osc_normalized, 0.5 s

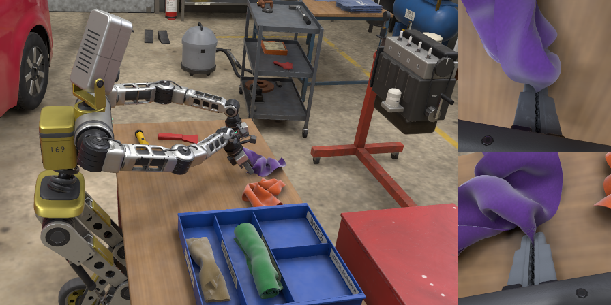R 655 59 16, 57 5 -82, 9 -100 0, 3. L 642 226 14, 19 0 -98, -98 0 -19, 2. Base. Camera 66 -1705 1130, 24 84 -49, 97 -23 7

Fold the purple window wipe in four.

[-0.062, -0.028, 0.226, -0.020, 0.035, 0.055, 0.93, -0.046, -0.016, 0.230, -0.013, -0.018, 0.083, 0.98, 0.000, 0.000, 0.000]
